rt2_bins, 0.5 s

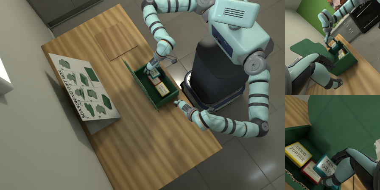R 546 -58 981, -1 -1 -100, 100 1 -1, 47, tips 13 7 105, 17 66 105, 3 67 105. L 534 207 1015, 5 -20 -98, -24 95 -21, 36, tips 13 -15 104, 18 -63 105, 3 -64 105. Base. Camera 786 450 2190, -9 -33 -94, -86 50 -9

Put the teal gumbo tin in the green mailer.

0 130 138 80 128 127 132 154 128 128 128 128 128 128 128 128 128 128 128 128 128 128 128 142 128 128 128 128 128 128 128 128 128 128 128 128
